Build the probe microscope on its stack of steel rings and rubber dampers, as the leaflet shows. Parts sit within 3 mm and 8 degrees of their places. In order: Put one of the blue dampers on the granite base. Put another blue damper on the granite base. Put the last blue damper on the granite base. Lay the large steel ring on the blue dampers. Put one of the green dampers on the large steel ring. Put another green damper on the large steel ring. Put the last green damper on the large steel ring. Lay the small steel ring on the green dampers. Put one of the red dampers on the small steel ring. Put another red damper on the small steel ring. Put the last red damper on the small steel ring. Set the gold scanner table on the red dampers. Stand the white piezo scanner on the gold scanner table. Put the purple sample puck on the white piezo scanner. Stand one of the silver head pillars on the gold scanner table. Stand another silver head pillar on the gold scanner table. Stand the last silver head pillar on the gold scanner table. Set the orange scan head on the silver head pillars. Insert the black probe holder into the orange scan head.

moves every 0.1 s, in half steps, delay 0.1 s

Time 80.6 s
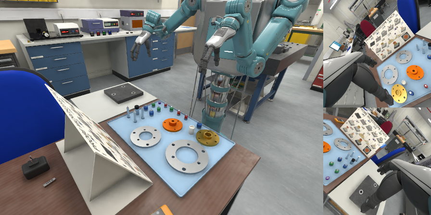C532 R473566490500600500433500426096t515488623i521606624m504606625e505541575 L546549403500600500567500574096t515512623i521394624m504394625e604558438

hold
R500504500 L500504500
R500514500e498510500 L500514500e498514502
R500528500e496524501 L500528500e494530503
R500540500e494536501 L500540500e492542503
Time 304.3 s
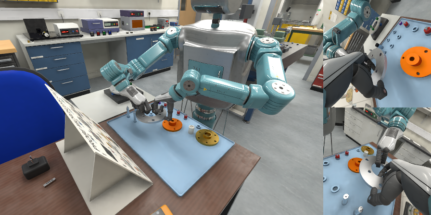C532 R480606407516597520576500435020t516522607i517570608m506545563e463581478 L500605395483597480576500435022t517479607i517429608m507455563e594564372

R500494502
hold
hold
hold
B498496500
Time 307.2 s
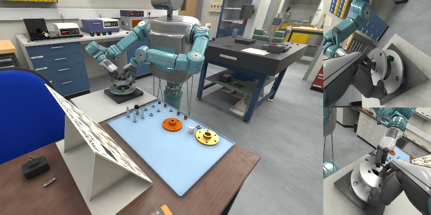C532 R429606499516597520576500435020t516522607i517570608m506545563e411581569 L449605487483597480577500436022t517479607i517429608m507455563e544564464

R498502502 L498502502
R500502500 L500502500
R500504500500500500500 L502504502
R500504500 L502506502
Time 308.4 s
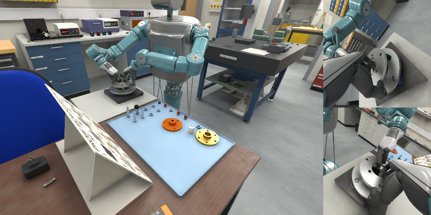C532 R428610500515597521577501437020t517522607i517570608m506545563e412582569 L449610487484597480578500437022t516479607i517429608m507455563e544567465

L502498502
hold
hold
hold
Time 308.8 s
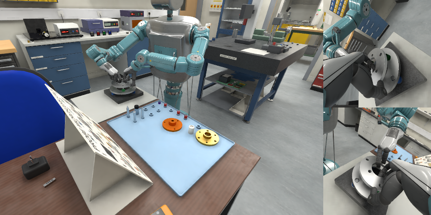C532 R429611500515597521577501437020t517522607i517570608m506545563e412583570 L449610487484597480578500437022t516479607i517429608m507455563e544567465

L502498502
R500498500 L502500502498500502500
R500498500498500500500
R500500500 L502500502
R498500500 L502500502
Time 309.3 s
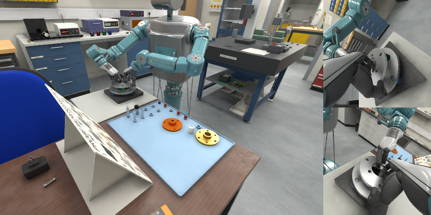C532 R429611500515597520577501437020t517522607i517570608m506545563e412583570 L449610487483596480578500438022t516479607i517429608m507455563e544567465

R498500500 L502502502
R500500500 L502502502
R500502500 L502502502
R500502500 L500502502
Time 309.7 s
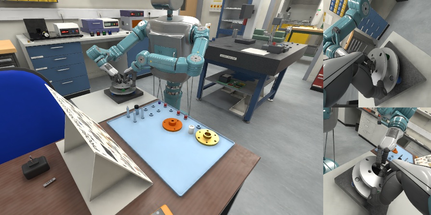C532 R429612500515597520577501437020t517522607i517570608m506545563e412583570 L449611487483596480578500438022t516479607i517429608m507455563e544568465

R500502500 L500502502
R500502500 L500502502
R500502500 L500502502
R500502500 L500502502
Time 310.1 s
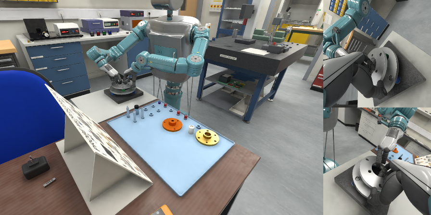C532 R429613500515597520577501437020t517522607i517570608m506545563e412583570 L449612487483596480578500438022t516479607i517429608m507455563e544568465

R500502500 L500502502
R500500500 L500502502
R500502500
L501500504500500500500
hold
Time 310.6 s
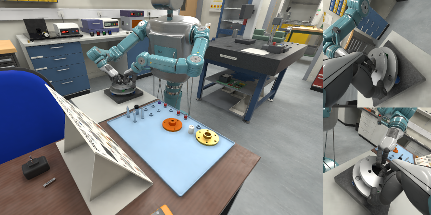C532 R429613500515597520578501437020t517522607i517570608m506545563e413584570 L449613487483596480578501438022t516479607i517430608m507455563e544569465

hold
L500500500500500500500
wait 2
R500500500500500498500
Rt502513496i502488494 Lt501486496i502513496
Rt501505499i501495498 Lt500494498i501506498
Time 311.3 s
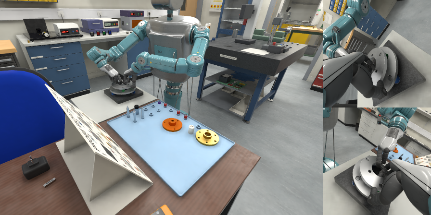C532 R429613500515597520578501437020t517522607i517570608m506545563e413584570 L449613487483596479579500438021t516479607i517430608m507455563e544569465

Rt500499500i500500501 Lt500501500i500500501
Ri500501500 Li500499500
Rt500498500i500502500 Lt500502500i500498500
Rt500497500i500502499 Lt499503500i500498499
Rt499495500i499505499m500500501 Lt498504500i499495499m500500501
Ri499507499m500499505 Lt499504500i499495500m500501505
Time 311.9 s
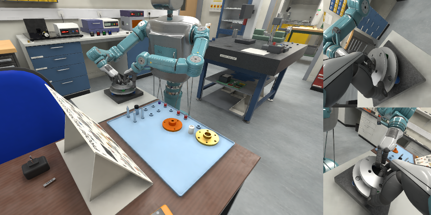C532 R429613500515597520578501437024t517520607i517573608m506545563e413584570 L449613487483596479578501438026t516482608i517427608m507455563e544569465

Rm500498507 Lt500501499m500502507
Ri500502500m500498508 Li500499500m500501507
Rm500500506 Lm499500506
Rm500501504 Lm499499504
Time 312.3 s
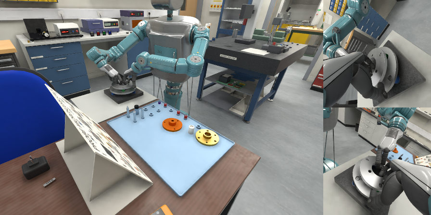C532 R429613500515597520578501437029t516516607i516579608m506543570e413584570 L449613487483596479578500438029t516484607i516422608m507457570e544569465

Rm500501503 Lm500499503
Lm500500502
hold
R500498500 L500498500
R500496500 L502496502
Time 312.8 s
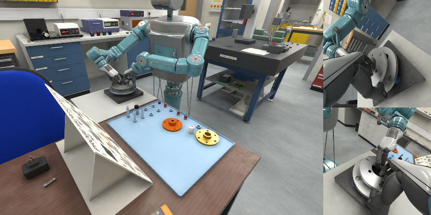C532 R429613500515597520578501437030t516516607i516578608m506544574e413584570 L449613487483596479578500438029t516484607i516423607m506457574e544569465

R500490500 L502490502
R500486500 L500486500
R500480500 L500480500
R498478500 L500478500
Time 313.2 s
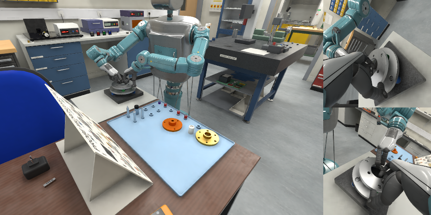C532 R429611500515597520578501437030t516516607i516578608m506544574e412583570 L449611487483596479578500438029t516484607i516423607m506457574e545568465

R496484501 L502484500
R498494500
hold
L500500500500502500500
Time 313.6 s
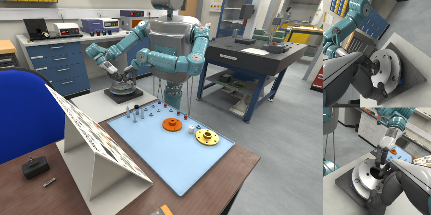C532 R428608500515597520578501437030t516516607i516578608m506544574e412582570 L450608487483596479578500438029t516484607i516423607m506457574e545567464

hold
hold
R500496502 L500496500
R500482502e506486501 L500484500e501502510
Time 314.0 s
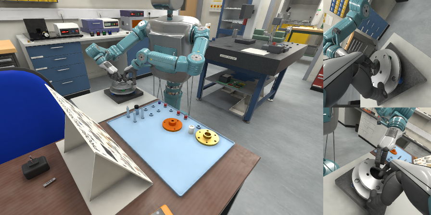C532 R428608500515597520578501437030t516516607i516578608m506544574e412582570 L450608487483596480578500437029t516484607i516423607m506457574e545567464

R500464502498500502500e512466500 L500464500e503494522
R500450502e516450498 L502450502e502482528
R502446502e516446496 L502446502e500474526
R500450498e516448496 L500452500e500474524
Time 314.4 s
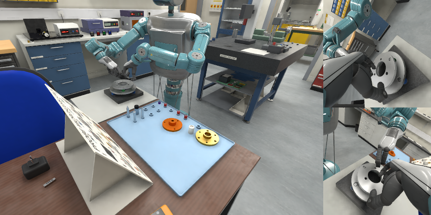C532 R428600500515597519578501437030t516516607i516578608m506544574e414576570 L450600488483596480578501437029t516484607i516423607m506457574e545565468

R498456498e514450496 L498456498e499474522
R500464500e516454498 L500464498e500476524
R500476500502500500500e518458497 L500476500e500480526
R500492500e514478498 L500492500e501496520
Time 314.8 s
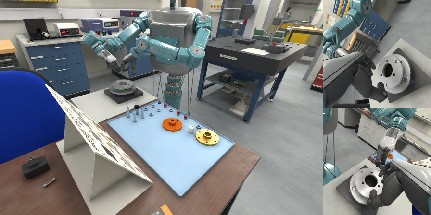C532 R428591500515597519578501437030t516516607i516578608m506544574e417565569 L450591487483596480578501437029t516484607i516423607m506457574e544559473

hold
R500504498
hold
hold
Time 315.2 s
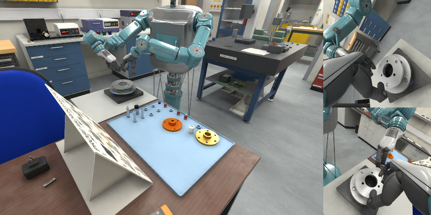C532 R428591500515597520578501437030t516516607i516578608m506544574e419563568 L450591487483596480578500437029t516484607i516423607m506457574e544559475

R497498505 L507500495
R491498507 L515502490
R488500512 L520500485
R490500512 L524498484
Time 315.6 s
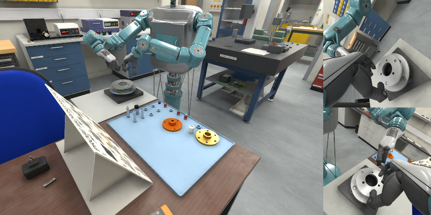C532 R427591501515597520577501437030t516516607i516578608m506544574e418563569 L452591486483596479578500437029t516484607i516423607m506457574e546559475

R490500514 L526500482500498500500
R488498516 L527502480502496500500
R487500518 L527500480504488499500
R486500516 L529498477504482499500
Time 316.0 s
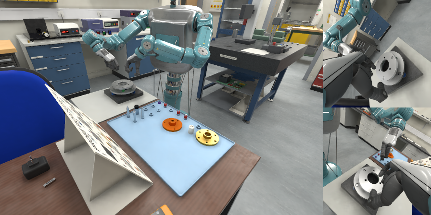C532 R425591504515597520577501437030t516516607i516578608m506544574e417563572 L457591482483597480579501439029t516484607i516423607m506457574e551559473

R486500516498504500500 L531500477506478499500
R485500518498506502500 L533502477506476499500
R485502520496510503500 L537504476506474499500
R485502520497510505500 L539504476506474499500
